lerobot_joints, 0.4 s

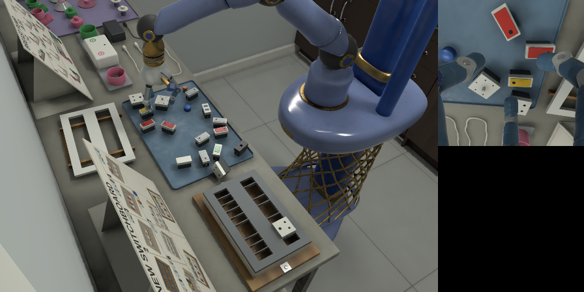R joints 11 42 -17 79 13 61 -6, 567 -199 108, -1 1 -100, 91 -40 -1, 63, tips 0 -39 147, 34 20 146, -34 20 147. Torso joints 523. Base. Camera 891 677 927, -36 -57 -74, -87 49 5
{"j1.pos": 10.9, "j2.pos": 42.3, "j3.pos": -16.9, "j4.pos": 79.2, "j5.pos": 13.3, "j6.pos": 60.8, "j7.pos": -6.5, "grip.pos": 44, "thumb_x.pos": 0.0, "thumb_y.pos": -39.4, "thumb_z.pos": 146.7, "index_x.pos": 34.0, "index_y.pos": 19.7, "index_z.pos": 146.4, "middle_x.pos": -34.1, "middle_y.pos": 20.0, "middle_z.pos": 146.7, "t1.pos": 522.5, "forward.pos": 0.0, "left.pos": 0.0, "turn_left.pos": 0.0}

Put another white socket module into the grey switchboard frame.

{"j1.pos": 20.8, "j2.pos": 52.2, "j3.pos": -14.2, "j4.pos": 62.9, "j5.pos": 12.0, "j6.pos": 66.3, "j7.pos": -20.8, "grip.pos": 44, "thumb_x.pos": 0.0, "thumb_y.pos": -39.5, "thumb_z.pos": 146.7, "index_x.pos": 34.0, "index_y.pos": 19.8, "index_z.pos": 146.3, "middle_x.pos": -34.2, "middle_y.pos": 20.1, "middle_z.pos": 146.7, "t1.pos": 522.5, "forward.pos": 0.0, "left.pos": 0.0, "turn_left.pos": 0.0}
